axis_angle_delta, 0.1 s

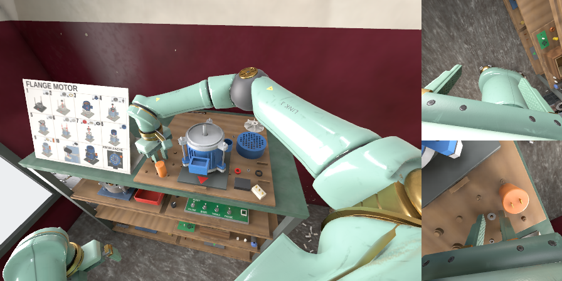R 570 -102 885, -1 -1 -100, -43 90 0, 27. L 402 191 748, 0 0 -100, 0 -100 0, 110. Base. Head -34 43. Camera 158 -47 1323, 61 -41 -68, -56 -83 0

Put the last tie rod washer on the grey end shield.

right position: 0.1 0.0 -0.5; rotation: 0.21 -0.98 0.01 0.1
left position: 0.0 0.0 0.0
base: 0.0 0.0 0.0
